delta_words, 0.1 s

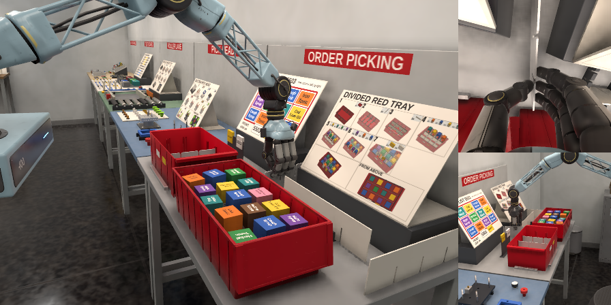R 179 417 1090, 8 99 -12, 56 -15 -81, 0, tips 0 -14 177, 30 10 179, 0 9 179, -30 10 179. Base. Camera 508, 1 31 95, 100 -2 0

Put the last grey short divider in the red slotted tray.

R right 0 open 1t500517490i500493496m500491495r500492495
